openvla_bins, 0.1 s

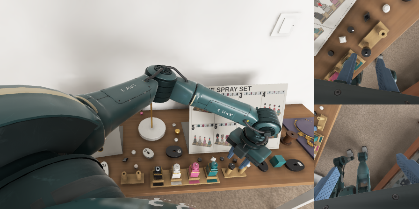R 410 150 148, 0 74 67, 74 45 -50, 110. L 285 201 542, 0 74 68, 54 57 -62, 37. Base. Head 42 42. Camera 623, 0 -74 -67

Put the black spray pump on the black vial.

128 128 128 128 128 128 255 128 138 138 128 128 128 86 128 128 128 128 128
